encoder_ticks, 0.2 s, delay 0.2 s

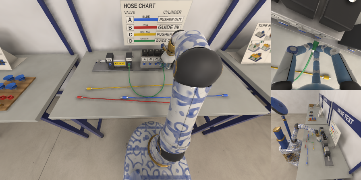R joints -11 16 -25 93 13 53 79, 584 -64 68, 35 0 -94, -10 -99 -4, 8, tips 0 -18 147, 5 7 144, -7 6 143. Torso joints 338. Base. Head 0 53. Camera 14 151 505, 61 0 -79, 0 -100 0
1919,2228,1769,3102,2201,2653,2943,8,0,-18,147,5,7,144,-7,6,143,338,0,0,2048,2048,2646

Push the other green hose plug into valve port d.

1920,2231,1769,3099,2202,2651,2943,9,0,6,133,-15,-9,126,12,-7,127,338,0,0,2048,2048,2646
